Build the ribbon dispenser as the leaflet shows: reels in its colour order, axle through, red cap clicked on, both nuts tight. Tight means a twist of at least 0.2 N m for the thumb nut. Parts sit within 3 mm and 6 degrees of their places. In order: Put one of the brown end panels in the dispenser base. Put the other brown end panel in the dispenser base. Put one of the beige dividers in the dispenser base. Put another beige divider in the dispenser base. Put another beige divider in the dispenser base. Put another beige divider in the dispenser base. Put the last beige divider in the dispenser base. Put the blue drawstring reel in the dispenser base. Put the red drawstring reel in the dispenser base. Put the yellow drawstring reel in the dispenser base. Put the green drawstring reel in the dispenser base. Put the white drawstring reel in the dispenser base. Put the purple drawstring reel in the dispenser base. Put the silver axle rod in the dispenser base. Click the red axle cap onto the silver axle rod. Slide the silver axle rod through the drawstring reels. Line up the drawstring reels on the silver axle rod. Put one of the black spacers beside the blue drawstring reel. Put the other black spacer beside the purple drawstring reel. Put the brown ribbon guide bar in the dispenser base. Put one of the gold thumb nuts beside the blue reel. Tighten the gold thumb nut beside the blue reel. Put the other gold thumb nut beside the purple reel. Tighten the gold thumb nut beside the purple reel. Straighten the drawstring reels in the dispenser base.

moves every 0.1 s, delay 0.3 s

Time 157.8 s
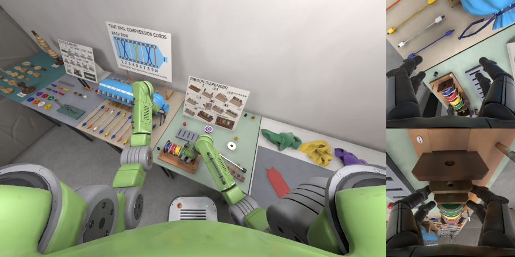C557 R491691328461590517461500408067t518458647i518542647m482542646r482459647e550640248 L442662373495600507580500560110t518563647i518437647m482438647r482563647e450618294 E500557

R501481500
R501476500500501500500
R503473500499502500500
R505477499497505502500
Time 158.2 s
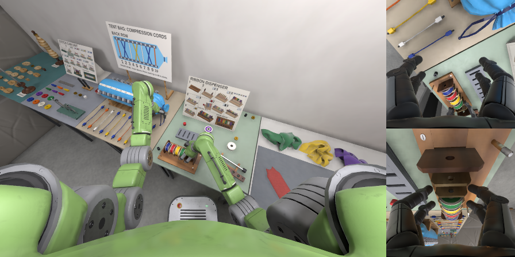C557 R491686328461590517461500408067t518458647i518542647m482542646r482458647e550639248 L442662373495600507580500560110t518563647i518437647m482438647r482563647e450618294 E500557

R508483500496508504500
R511491501494511505500
R513497502493514505500
R513499502492515505500
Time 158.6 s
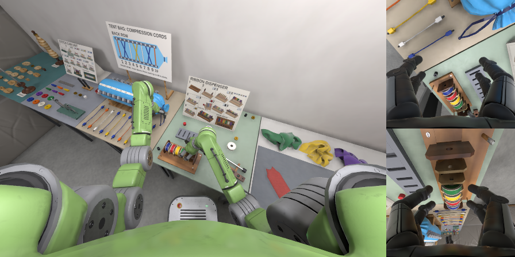C557 R493675328459590517454496411067t518458647i518542647m482542646r482458647e550637249 L442662373495600507580500560110t518563647i518437647m482438647r482563647e450618294 E500557

R514500502492515506500
R514500502493515506500
R514499502493515506500
R513499502493515506500
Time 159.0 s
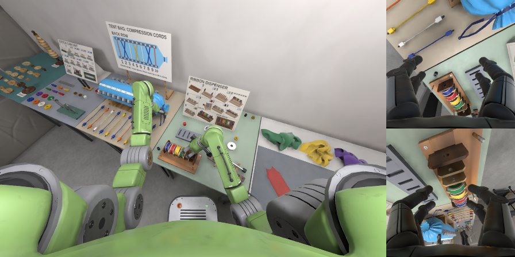C557 R498674329456588516439484423067t518458647i518542647m482542646r482458647e550636248 L442662373495600507580500560110t518563647i518437647m482438647r482563647e450618294 E500557

R513500502493514506500
R514500502493514506500
R515500501492515506500
R514501501492515506500
